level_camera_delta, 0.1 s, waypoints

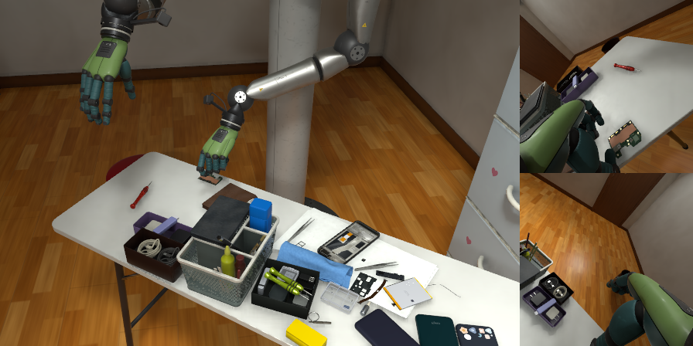R -297 474 891, 0 100 0, -29 0 -96, 96, tips 15 -12 123, 21 106 124, 4 106 125, -13 107 122, -28 104 102. L -123 780 1074, -2 100 -3, 57 4 82, 26, tips 16 -18 107, 16 -75 107, 6 -43 74, -10 -40 67, -21 -39 60. Camera 811, 1 59 81, 100 -1 0

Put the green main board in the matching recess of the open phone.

L500500500500500500501t500501500i500500500m500500500r500500499l499500500
